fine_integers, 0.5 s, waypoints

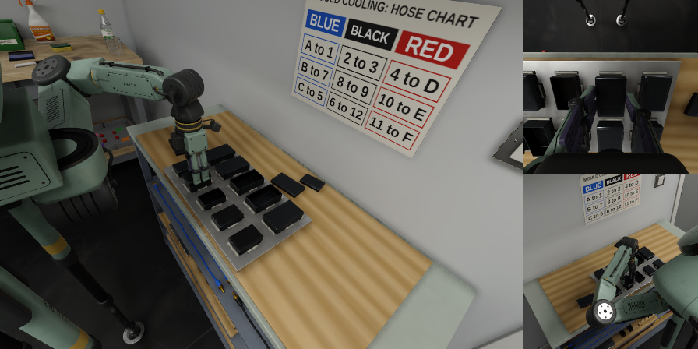R 489 50 927, 1 0 -100, 0 100 0, 47. Base. Camera 280 -469 1392, 51 57 -65, 78 -62 7
48888,5025,92686,0,31355,-57,4699,0,0,0

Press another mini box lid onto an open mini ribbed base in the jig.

49045,4901,91286,-86,31389,-77,3800,-16,24,0
